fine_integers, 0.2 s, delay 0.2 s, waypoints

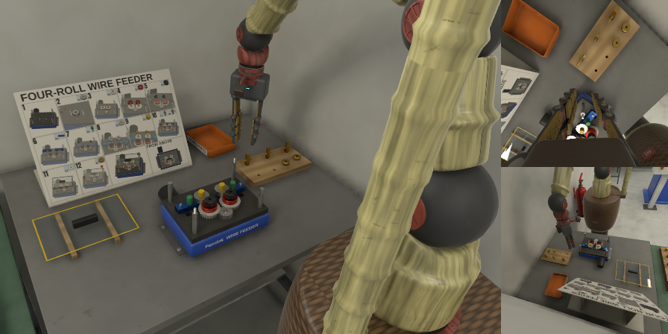R 629 -26 173, 0 1 -100, -68 -73 0, 34. Base. Camera -198 441 726, 71 -42 -57, -46 -88 8
62885,-2604,17298,-29146,11504,116,3390,0,0,0

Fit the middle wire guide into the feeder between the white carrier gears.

65370,-7717,14895,-27200,15635,7,3323,56,-42,-2
